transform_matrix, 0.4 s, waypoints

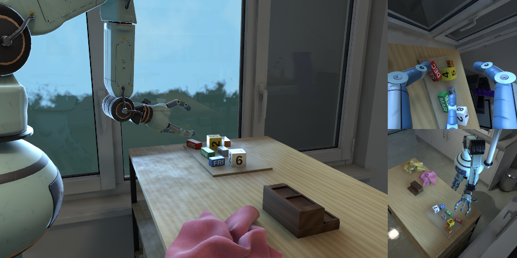R 473 328 103, 90 27 -33, 42 -72 55, 92, tips 0 -54 147, 46 27 147, -46 27 147. Base. Camera 98 -677 352, 37 90 -24, 93 -38 0
matrix: 0.095 0.416 0.905 0.473 0.638 -0.723 0.265 0.328 0.765 0.552 -0.334 0.103; gripper: 0.092; thumb: 0.000 -0.054 0.147; index: 0.046 0.027 0.147; middle: -0.046 0.027 0.147
base: 0.000 0.000 0.000

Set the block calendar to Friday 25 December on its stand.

matrix: 0.067 0.328 0.942 0.484 0.531 -0.811 0.244 0.338 0.845 0.484 -0.228 0.081; index: 0.047 0.027 0.147; middle: -0.047 0.027 0.147
